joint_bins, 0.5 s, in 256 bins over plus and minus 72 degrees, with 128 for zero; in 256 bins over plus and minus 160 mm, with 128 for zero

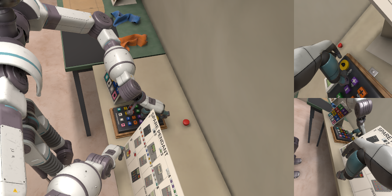R joints 31 90 -73 134 49 -16 3, 310 -293 877, 4 5 -100, 58 81 6, 70, tips 21 13 153, 30 103 155, 6 104 155. L joints 63 28 -93 108 16 -78 73, 571 -41 832, 7 16 -99, -97 25 -3, 35, tips 23 -21 137, 23 -97 138, 8 -54 92. Torso joints 568. Base. Camera 275 -1005 2094, 17 65 -74, 97 -24 1

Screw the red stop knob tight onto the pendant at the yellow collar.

128 128 128 128 128 128 128 150 128 128 128 128 128 128 128 128 128 132 129 130 134 133 123 127 67 128 127 128 128 129 128 128 128 129 128 128 128 128
